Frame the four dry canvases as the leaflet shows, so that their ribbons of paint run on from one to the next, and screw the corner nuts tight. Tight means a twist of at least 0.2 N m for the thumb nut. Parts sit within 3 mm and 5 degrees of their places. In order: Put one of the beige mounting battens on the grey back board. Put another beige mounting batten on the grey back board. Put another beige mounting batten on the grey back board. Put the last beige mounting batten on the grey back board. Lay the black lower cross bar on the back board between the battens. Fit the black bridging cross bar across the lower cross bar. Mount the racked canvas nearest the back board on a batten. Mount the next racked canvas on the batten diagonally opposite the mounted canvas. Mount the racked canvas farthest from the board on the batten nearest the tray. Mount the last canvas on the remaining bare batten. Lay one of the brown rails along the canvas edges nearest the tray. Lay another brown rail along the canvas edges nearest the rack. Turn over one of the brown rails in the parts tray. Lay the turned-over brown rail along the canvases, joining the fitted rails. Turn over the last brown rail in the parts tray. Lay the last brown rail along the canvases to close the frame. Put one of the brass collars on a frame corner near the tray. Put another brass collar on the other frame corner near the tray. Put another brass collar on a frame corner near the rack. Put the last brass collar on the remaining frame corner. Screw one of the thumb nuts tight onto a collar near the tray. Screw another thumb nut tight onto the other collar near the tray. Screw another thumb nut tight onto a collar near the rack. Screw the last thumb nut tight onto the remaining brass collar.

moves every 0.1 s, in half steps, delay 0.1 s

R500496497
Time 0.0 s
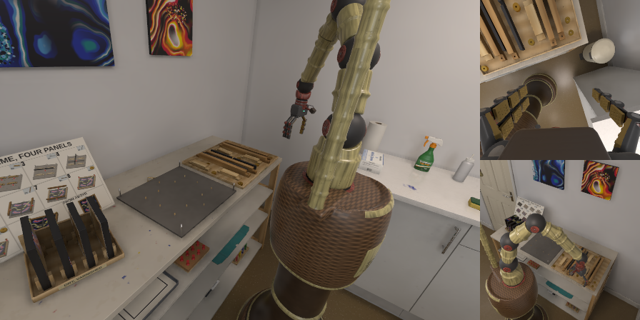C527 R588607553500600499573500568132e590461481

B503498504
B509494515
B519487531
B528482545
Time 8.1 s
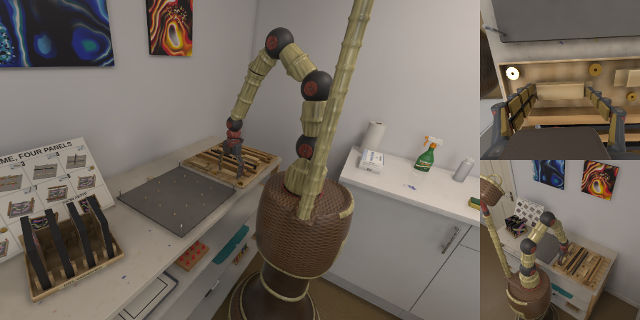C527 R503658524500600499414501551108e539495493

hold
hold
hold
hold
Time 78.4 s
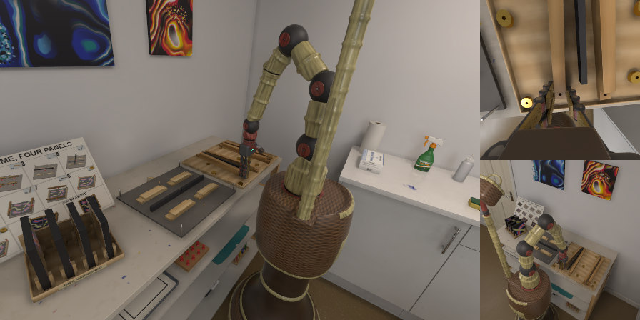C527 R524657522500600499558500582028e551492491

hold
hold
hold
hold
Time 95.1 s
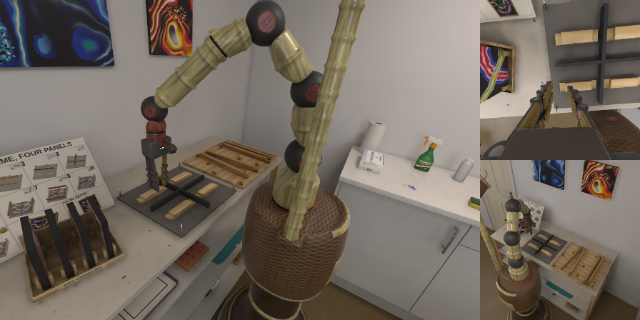C527 R433622427501600501557499582032e513487428

R428470416498512501500
R431466416498514501500
R431466416498514501500
R428468416498514501500
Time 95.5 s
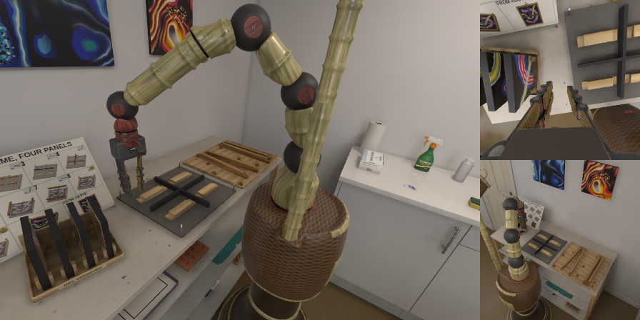C527 R420617413501600501563499578032e507490423

R427472418498512501500
R433474424498512501500
R454490444
R474506467499504503500
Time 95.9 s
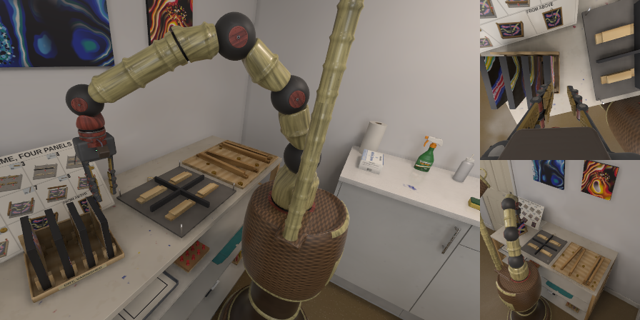C527 R405612396502600501569498572032e497497415

R491510487
hold
hold
R504496502498502501500
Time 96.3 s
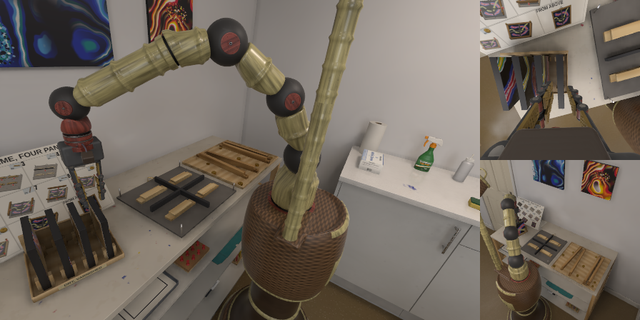C527 R401613391501600501571499571032e494500413

hold
hold
R501518504
R500540507498502501500
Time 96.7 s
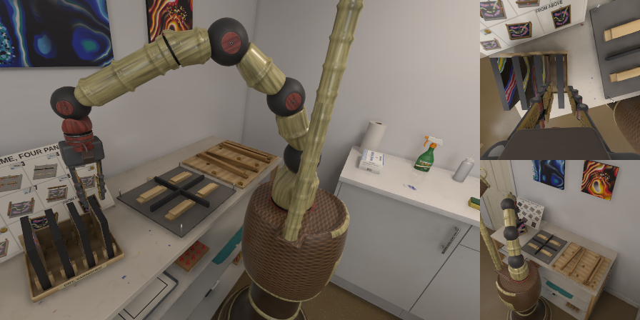C527 R401613392501600500571499570032e494500413

R503560508
R502562503
R506552501
R504536499
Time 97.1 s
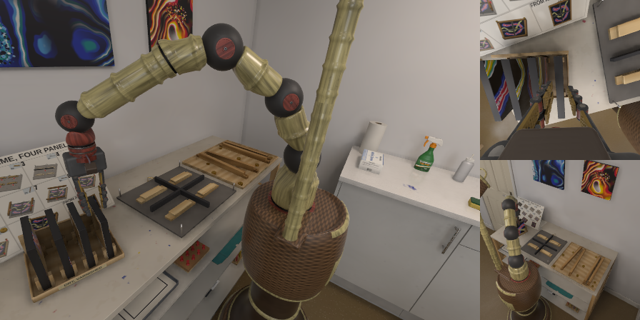C527 R400624393501600499572500569032e491503413

R503516501
hold
hold
R504496502500500500477
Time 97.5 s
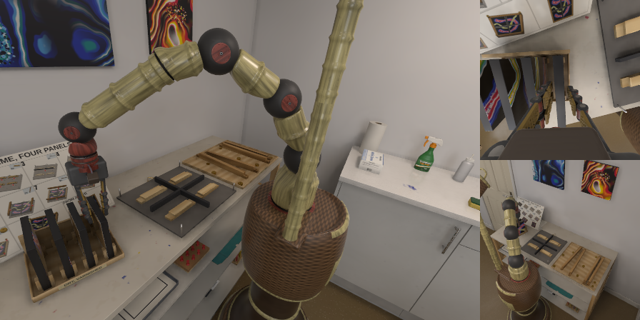C527 R400629393500600500572500569032e489505413

hold
hold
hold
hold
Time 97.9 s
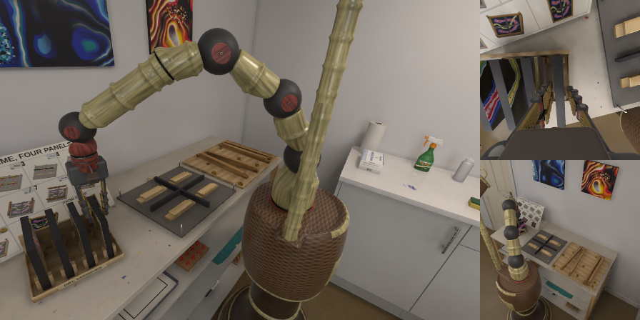C527 R401629393501600500572500569027e489506413

hold
hold
hold
hold
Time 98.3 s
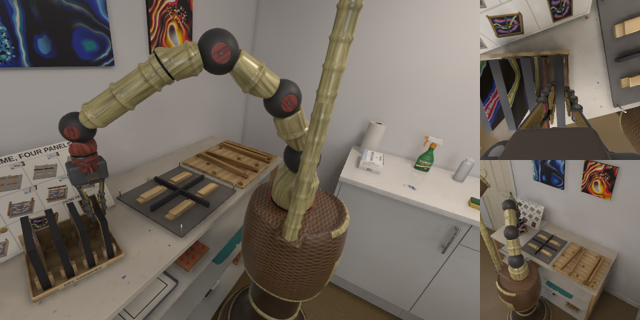C527 R401629393501600500572500569017e489506413

hold
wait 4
R503494498
hold
hold
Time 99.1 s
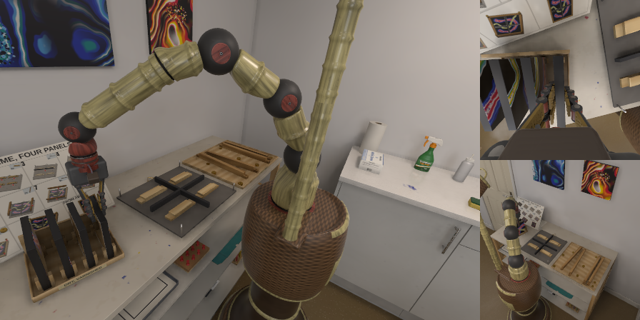C527 R401629392501600500572499570017e489506413

R503496501
hold
hold
R503470501
R503442501
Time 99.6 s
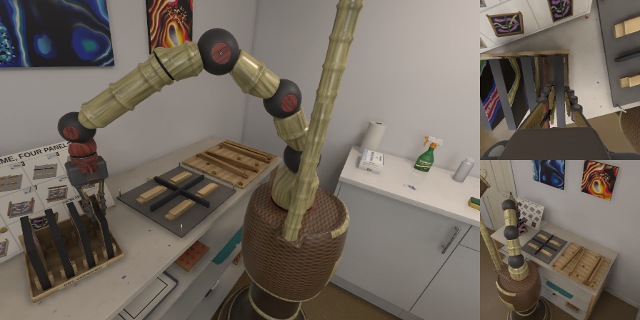C527 R401629392501600500572499570017e489505413

R503408501
R506396501
R507388510498502501500
R510400519498508501500
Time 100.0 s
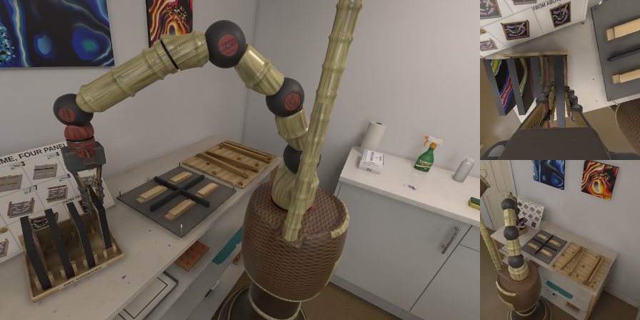C527 R401612392500600499572500569017e496498414

R514428536496524501500
R518462550492540503500
R526488569488552503500
R530494578486558504500
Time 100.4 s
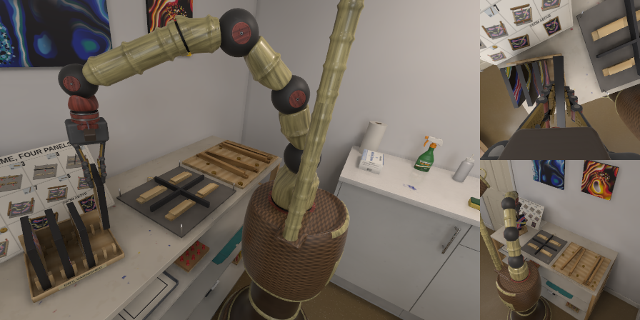C527 R403601400498600496584504554017e503492420

R533494583485560503500
R535496582484560501500
R534500581484560498500
R532500582484560498500
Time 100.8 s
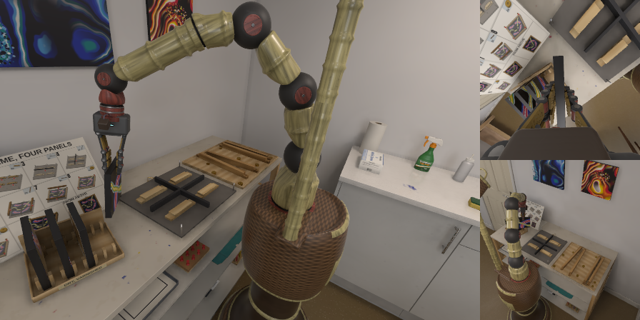C527 R409601414493599487598509520017e509488427

R532502582483560497500
R533502583482558495500
R534502585482558495500
R534506585481558493500
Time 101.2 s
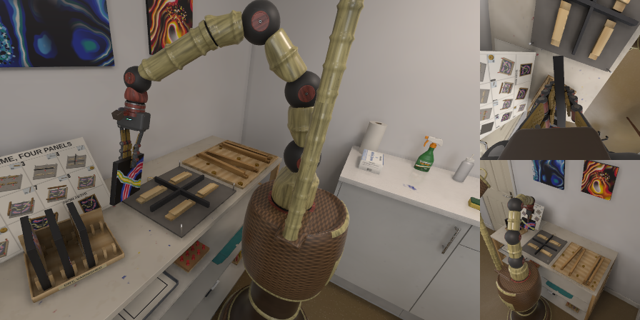C527 R415602433488597478596506473017e517485437

R533508583480558492500
R533510583479558490500
R532510582479556490500
R533512583478556488500
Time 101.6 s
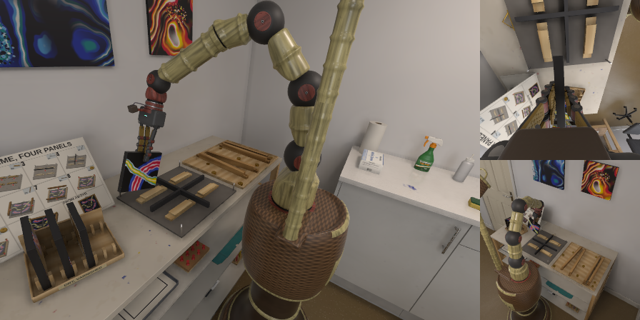C527 R422604449483594470577494437017e520484445

R533512583477556487500
R533514583477556487500
R535518582476554485500
R535520582475554483500
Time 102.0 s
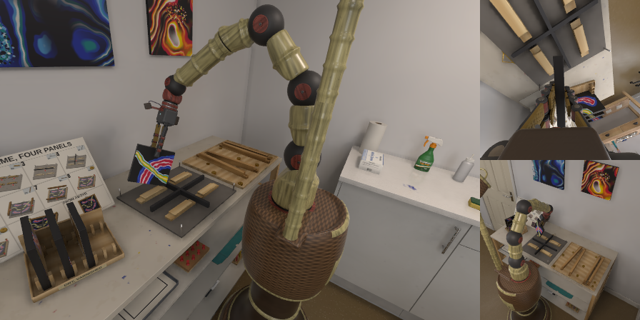C527 R427607464479590463551478417017e521485451

R533522583474552481500
R533522583474552481500
R533522583472552480500
R532522582472552480500
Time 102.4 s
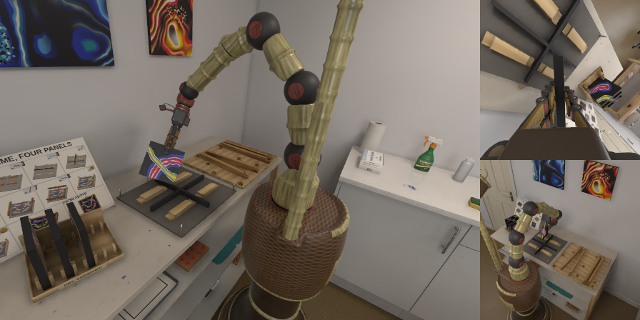C527 R433612480474586455514458411017e519489462

R533522579474548479500
R532522575474546479500
R527520566475538480500
R522518552480532484500
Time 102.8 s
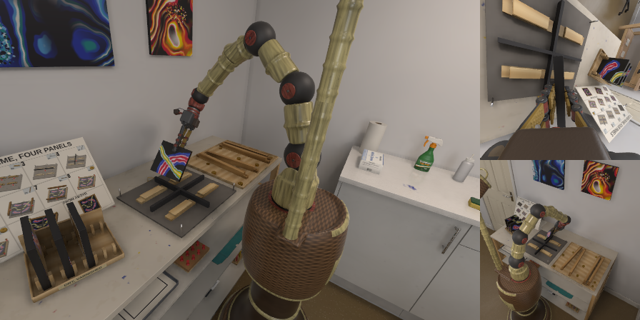C527 R440617498470580448473441424017e518496477

R515522533488520489500
R508522516494512494500
R505516504
hold
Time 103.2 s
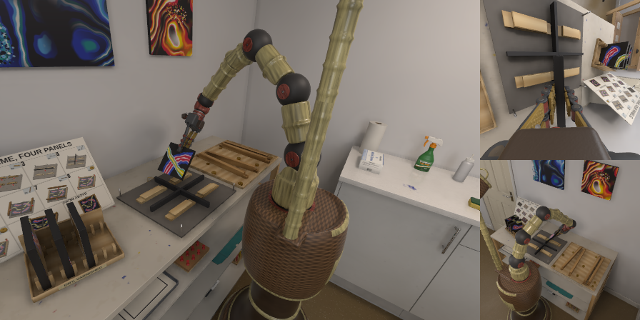C527 R442622504468577445460437433017e518499482

hold
hold
hold
hold
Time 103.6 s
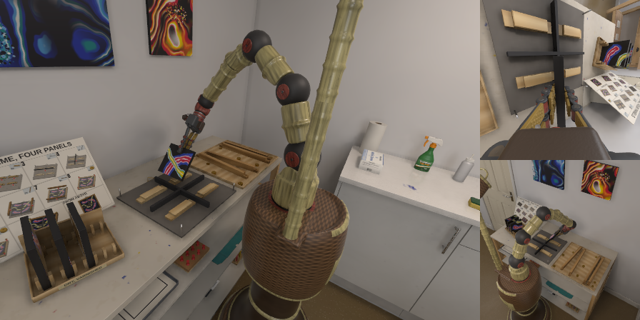C527 R442623504468578446460437434017e518500483

R501498497498500501500
hold
R501498497
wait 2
R501518494
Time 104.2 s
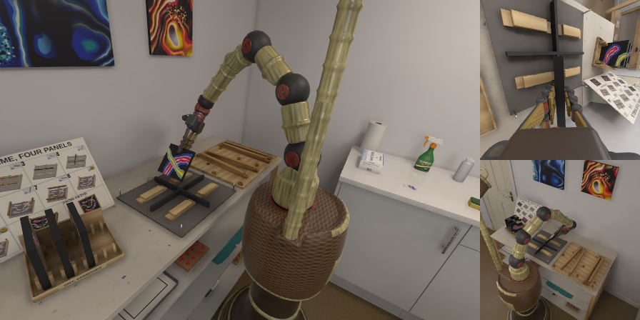C527 R442623504468577445460436434017e517500483

R502538492498500501514
R503548493498502501503
R503536501499502503506
R511528510
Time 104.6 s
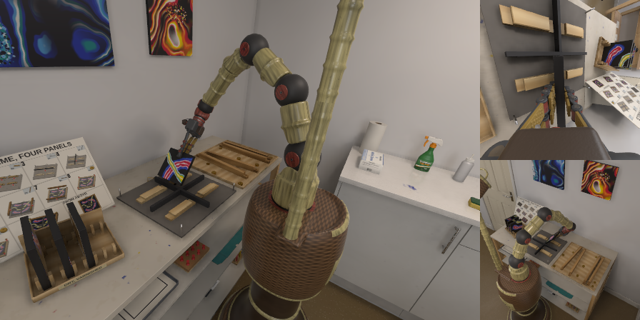C527 R442630503467577445460436435017e515504486

R518526520500500500509
R518526527
R516528525500500500509
R515532523
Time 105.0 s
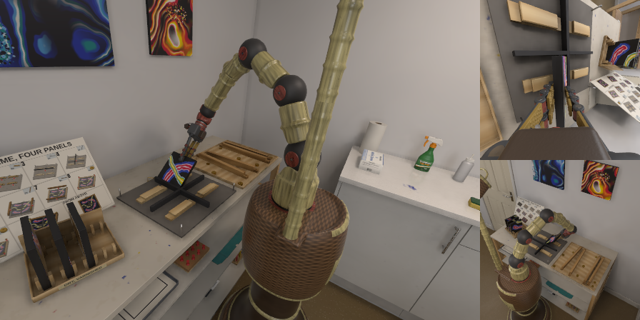C527 R445636507467576444460435435025e514508490

R515532519503500501504
R513534516
R512536514
R510536512
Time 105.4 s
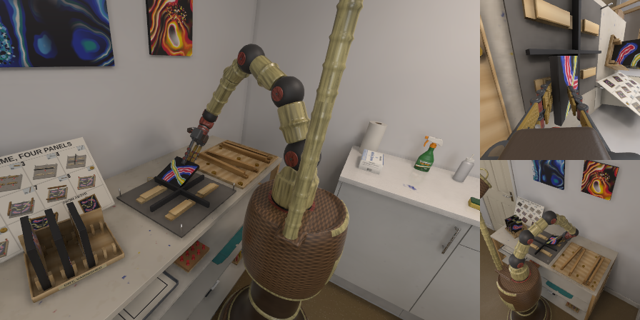C527 R447642511467576445461436434033e514512494

R509534511
R508526509500500500500
R508522504500500500505
R505514504
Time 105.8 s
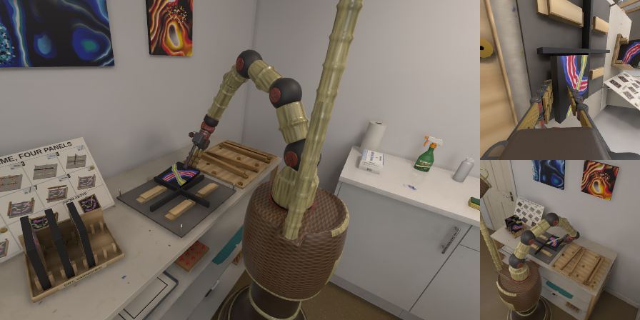C527 R449650514467576445461435435033e513517498

R505508504
R504504507
R507500510
R510496512
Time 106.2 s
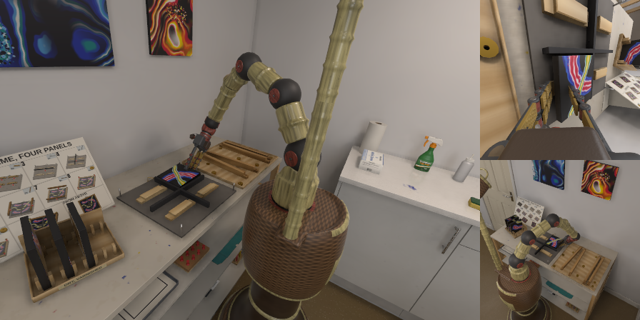C527 R449652515467576444461435435038e513519499

R512486514
R513468516
R513452516
R512446514
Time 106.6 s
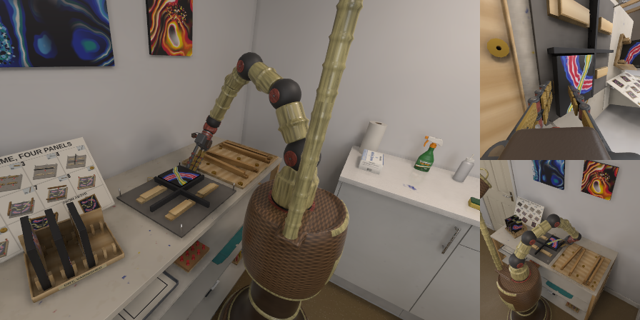C527 R451650518467576445460435435038e515518500

R509454511
R504470507
R501486502
hold
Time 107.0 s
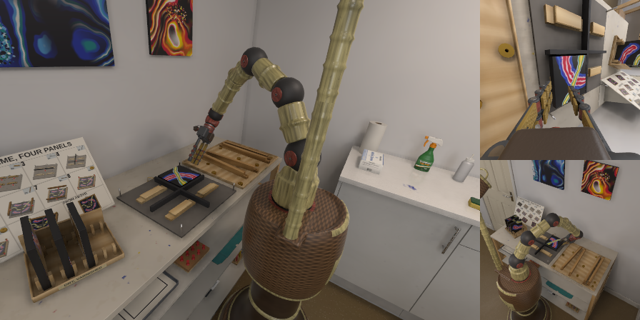C527 R453642521467577445460436434038e518513499

hold
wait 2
R502496496
hold
hold
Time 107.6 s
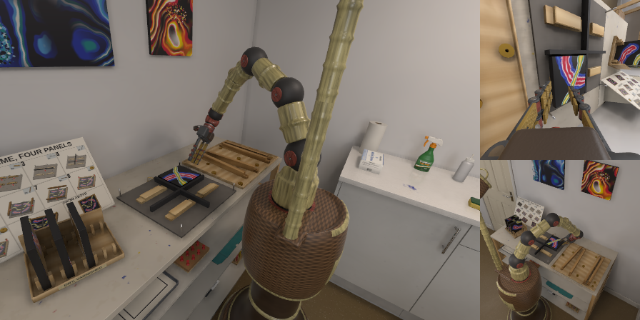C527 R453642521467576445461435435038e518513499

hold
R493494483505494504494
R487490466510486508500
R478484445517476511500
R471480430522470515500
